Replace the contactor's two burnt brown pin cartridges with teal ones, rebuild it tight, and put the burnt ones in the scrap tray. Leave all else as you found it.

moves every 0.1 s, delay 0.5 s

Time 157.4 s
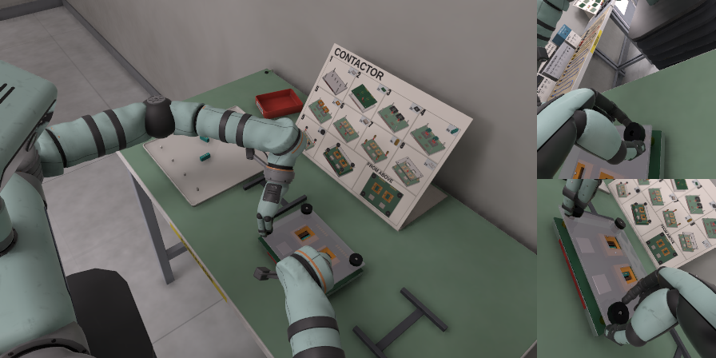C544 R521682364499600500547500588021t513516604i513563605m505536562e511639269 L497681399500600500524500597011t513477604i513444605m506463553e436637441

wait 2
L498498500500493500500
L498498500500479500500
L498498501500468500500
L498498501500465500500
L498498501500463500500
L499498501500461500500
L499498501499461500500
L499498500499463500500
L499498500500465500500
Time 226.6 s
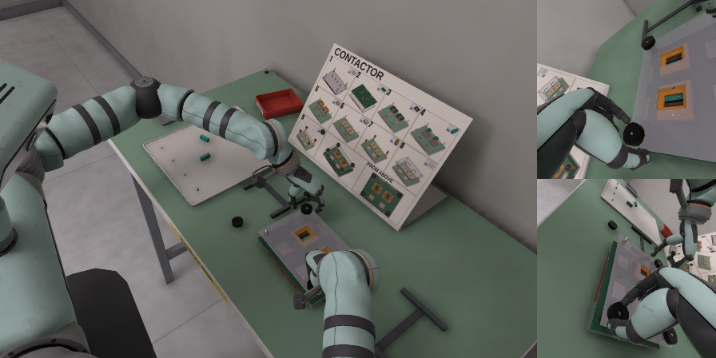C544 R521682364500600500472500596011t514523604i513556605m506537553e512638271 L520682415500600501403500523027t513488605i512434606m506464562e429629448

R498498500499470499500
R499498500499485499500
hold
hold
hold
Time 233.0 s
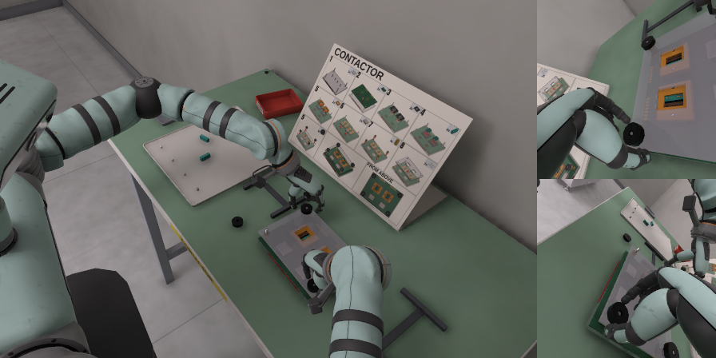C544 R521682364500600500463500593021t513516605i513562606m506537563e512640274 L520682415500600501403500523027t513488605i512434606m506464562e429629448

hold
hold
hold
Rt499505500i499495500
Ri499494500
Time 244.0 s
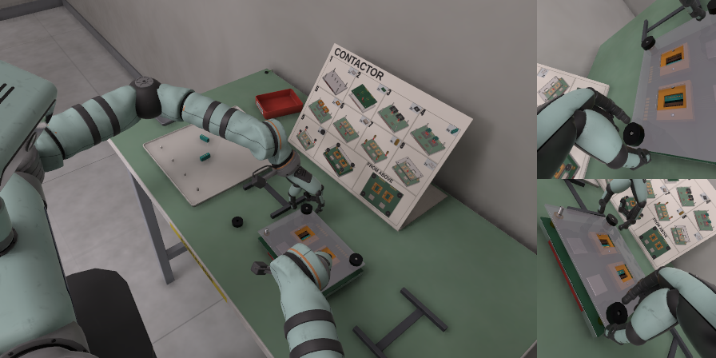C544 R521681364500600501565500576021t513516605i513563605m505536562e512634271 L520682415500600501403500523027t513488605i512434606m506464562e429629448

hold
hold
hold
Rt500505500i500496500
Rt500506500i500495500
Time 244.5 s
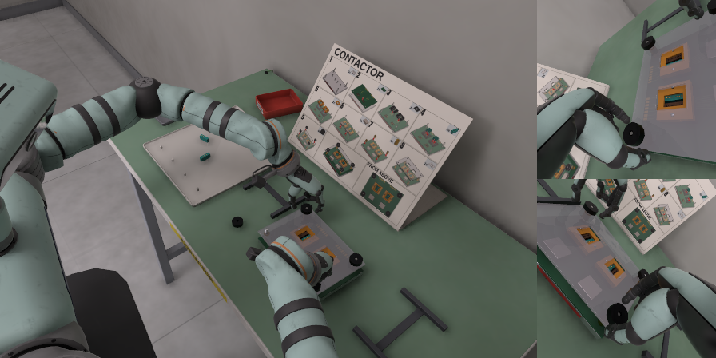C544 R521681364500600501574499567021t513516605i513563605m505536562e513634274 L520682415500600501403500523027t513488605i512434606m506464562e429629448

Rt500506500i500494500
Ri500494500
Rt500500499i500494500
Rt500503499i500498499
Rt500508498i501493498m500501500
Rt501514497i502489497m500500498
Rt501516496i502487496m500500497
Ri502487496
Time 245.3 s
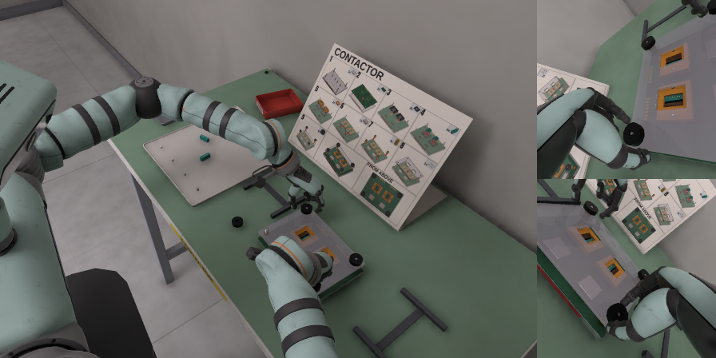C544 R521681364500600501574499567014t513521605i513558606m505536562e513634274 L520682415500600501403500523027t513488605i512434606m506464562e429629448

Rm500500497
hold
Rm500500497
hold
hold
Rm500500498
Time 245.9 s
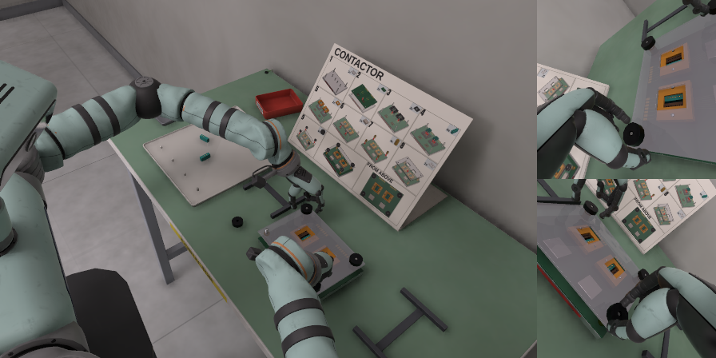C544 R521681364500600501574499567012t513522605i513556605m505536558e513634274 L520682415500600501403500523027t513488605i512434606m506464562e429629448

hold
hold
Rm500501498
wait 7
R498498500500495500500
R498499500500481500500
R499499500500469500500
R499498500500464500500
R499498500500464500500
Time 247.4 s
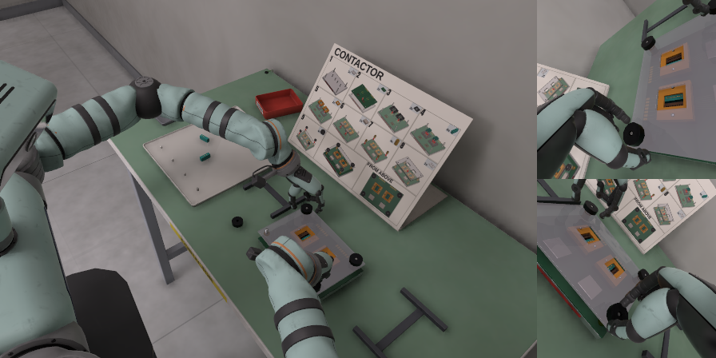C544 R521681364500600501574499567012t513522605i513556605m505537553e513634274 L520682415500600501403500523027t513488605i512434606m506464562e429629448

R499499500500464500500
R499499500500464500500
R499498500501465500500
R499498500501465500500
R499499500500465500500
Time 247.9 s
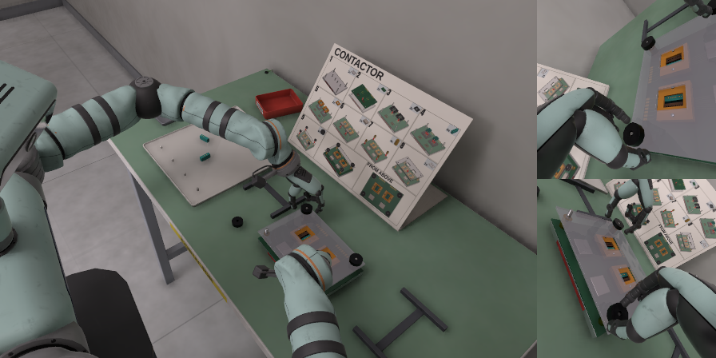C544 R521681364500600500536500593012t513522604i513556605m505537553e511634268 L520682414500600501403500523027t513488605i512434606m506464562e429629448

R498499500500465499500
R498499500500464499500
R498499500499463500500
R498499500499463500500
R498499500499463499500
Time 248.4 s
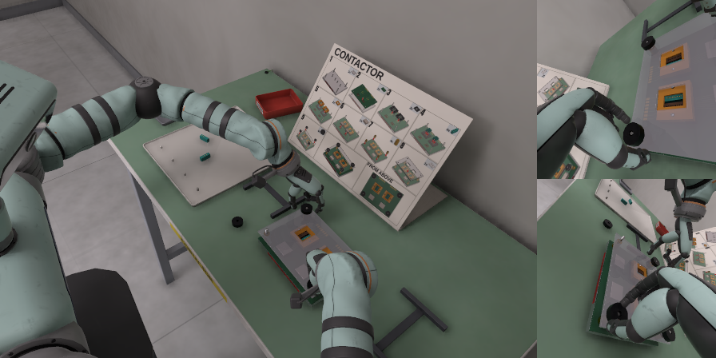C544 R521681364499600501476499597012t514522605i513556605m505537553e512637270 L520682415500600501403500523027t513488605i512434606m506464562e429629448

R498499500499466499500
R498498500499479499500
R498498500499492499500
hold
hold
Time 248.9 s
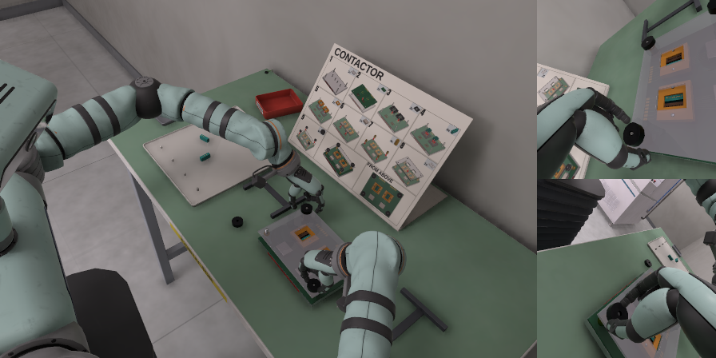C544 R521681364499600501416498554012t514522605i513556605m505537553e514641288 L520682415500600501403500523027t513488605i512434606m506464562e429629448

R498498500500500500500
hold
hold
R499497500
hold
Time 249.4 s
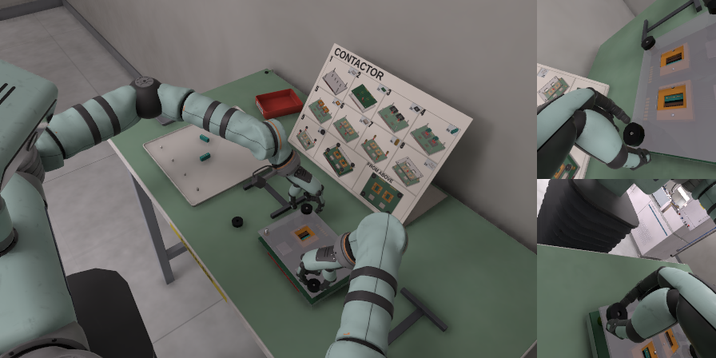C544 R521681364499600501405499531012t514522605i513556605m505537553e514640293 L520682415500600501403500523027t513488605i512434606m506464562e429629448

R498498500
hold
hold
hold
hold
Rt499514496
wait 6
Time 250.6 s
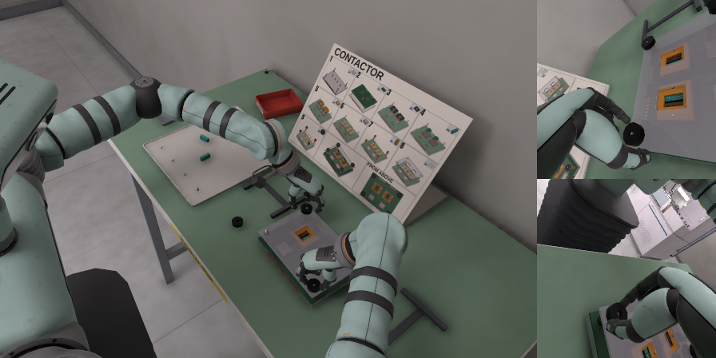C544 R521681364499600501405499531012t514522605i513556605m505537553e514640293 L520682415500600501403500523027t513488605i512434606m506464562e429629448

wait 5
Rt500510498i501491498
Rt500502500i500498500
Rt500499500i500501500
R499499500t500499500i500501500
R499499500t500499500i500502500
Rt500498500i500502500
Rt499495500i500504500m500499502
Rm500500505
Rt499498500i500503500m500499506
Rm500499506
Rm500500505
hold
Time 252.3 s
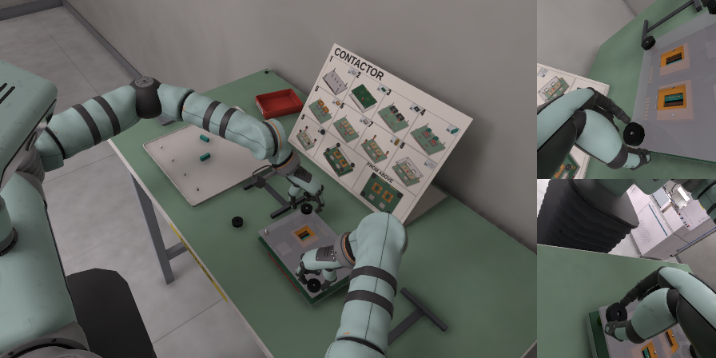C544 R521681364499600501405499531017t513518605i513559605m505537553e514640293 L520682415500600501403500523027t513488605i512434606m506464562e429629448

hold
hold
hold
hold
hold
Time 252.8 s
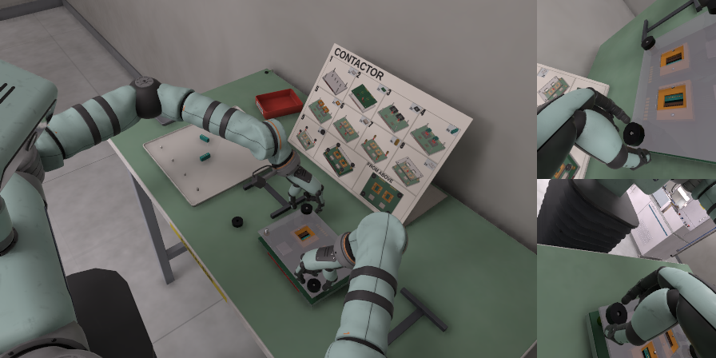C544 R521681364499600501405499531021t513516605i513562605m505536562e514640293 L520682415500600501403500523027t513488605i512434606m506464562e429629448

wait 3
Rt500506500i500496500
Rt500507500i500495500
Ri500495500
Rt500501500i500494500
Ri500495500
Rt500503499i500498499
Rt501509498i501493498m500500499
Rt501514496i502489496m500500497
Rt501516496i502487496
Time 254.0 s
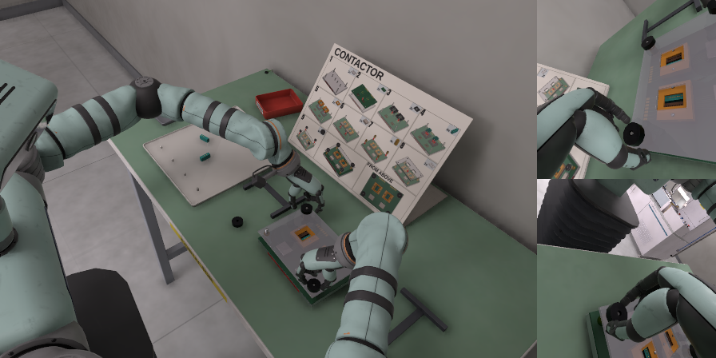C544 R521681364499600501405499531014t513521605i513558606m505537562e514640293 L520682415500600501403500523027t513488605i512434606m506464562e429629448

Rm500500497
Rm500500497
hold
Rm500500497
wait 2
Rm500500498
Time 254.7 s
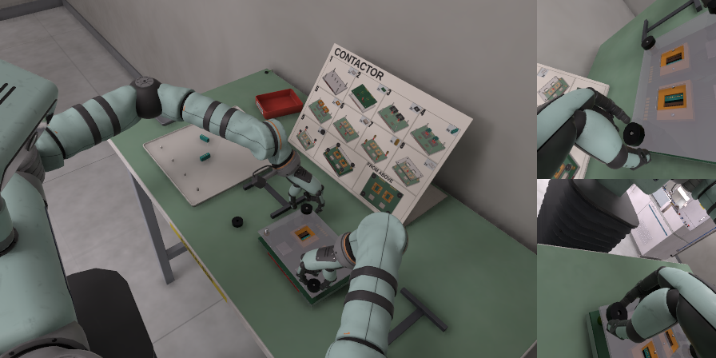C544 R521681364499600501405499531012t513522605i513556605m505537559e514640293 L520682415500600501403500523027t513488605i512434606m506464562e429629448

hold
hold
Rm500501499
hold
hold
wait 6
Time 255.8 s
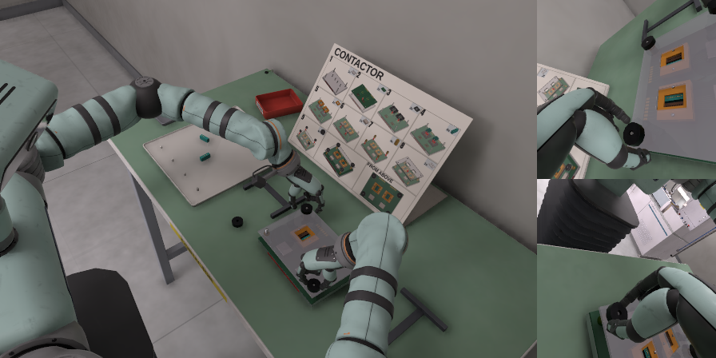C544 R521681364499600501405499531014t513521605i513556605m505538553e514640293 L520682415500600501403500523027t513488605i512434606m506464562e429629448

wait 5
Rt501510498i501492498
Rt500502500i500498500
Rt500499500i500501500
Rt500499500i500501500
Rt500498500i500502500
Rt500498500i500503500
Rt500497500
Ri500501500m500500501
Ri500501500m500499504
Rm500498506
Rt500500499m500499506
Rm500500505
hold
Rm500500502
hold
Rm500500501
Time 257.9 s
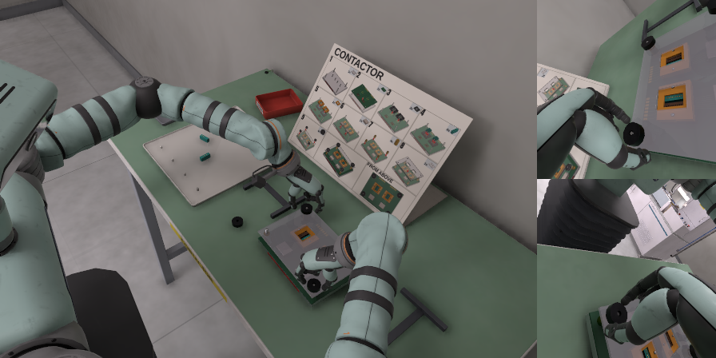C544 R521681364499600501405499531019t513517605i513560605m505536558e514640293 L520682415500600501403500523027t513488605i512434606m506464562e429629448

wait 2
R499499500500504500500
R499499500500516500500
R499498499500526500500
R499498498500529500500
R498498499500530501500
R498498500500530501500
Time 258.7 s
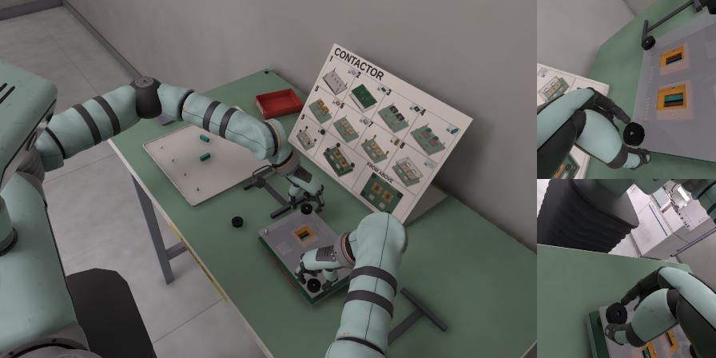C544 R521681364499600501405499532019t513517604i513561605m505536562e514640293 L520682415500600501403500523027t513488605i512434606m506464562e429629448

R499499500500530500500
R499499500500530500500
R499498499500530500500
R499498499500530500500
R499498500500529501500
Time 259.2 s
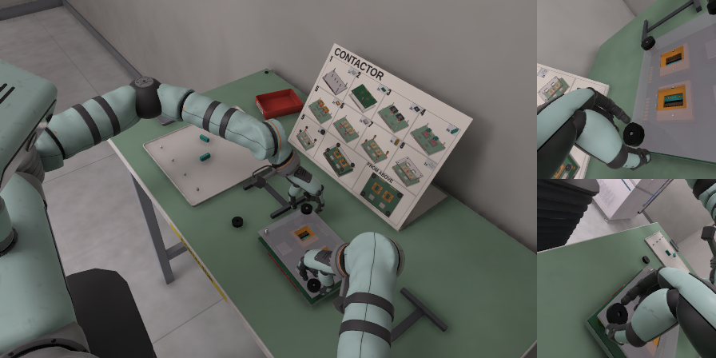C544 R521681364499600500437499577019t513517604i513561605m505536562e513641279 L520682415500600501403500523027t513488605i512434606m506464562e429629448

R499498500500529501500
R499499500500530500500
R498499501500530500500
R498498501500530500500
R498498500500530500500
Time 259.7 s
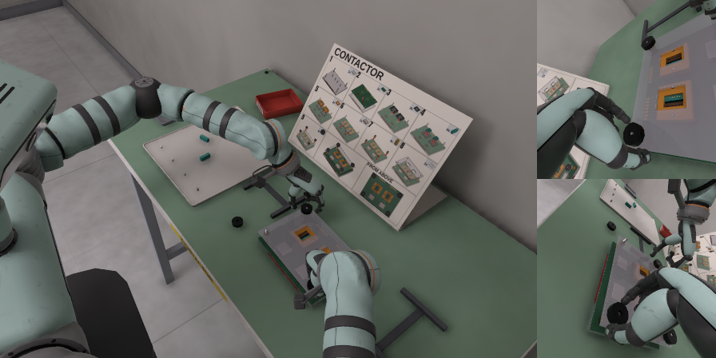C544 R521681364499600500484500599019t513517604i513561605m505536562e511638270 L520682415500600501403500523027t513488605i512434606m506464562e429629448

R499498500500531500500
R499498500500531500500
R499499500499526500500
R499498501500515500500
hold
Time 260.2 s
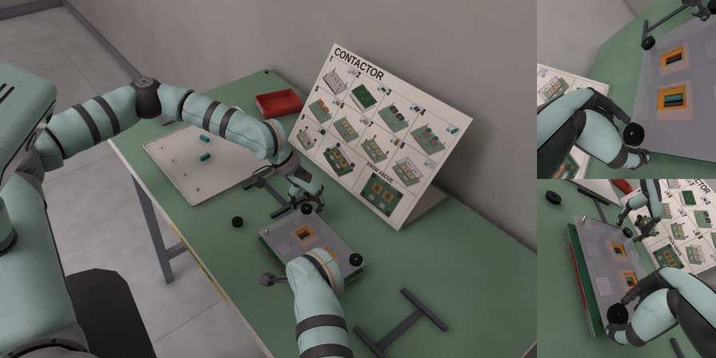C544 R521681364498600501540500592019t513517604i513561605m505536562e511633268 L520682415500600501403500523027t513488605i512434606m506464562e429629448

hold
hold
hold
R498498500
hold
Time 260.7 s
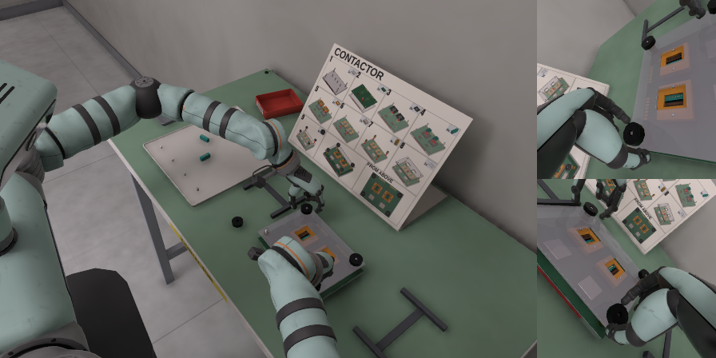C544 R521681364498600502575500567019t513517604i513561605m505536562e513632273 L520682415500600501403500523027t513488605i512434606m506464562e429629448

hold
Ri500499500
Rt500504501i500495500
hold
Rt500504500i500495500
Ri499500500
Rt500505499i500495499
Rt501509498i501491498m500500498
Rt501513497i502487496m500500497
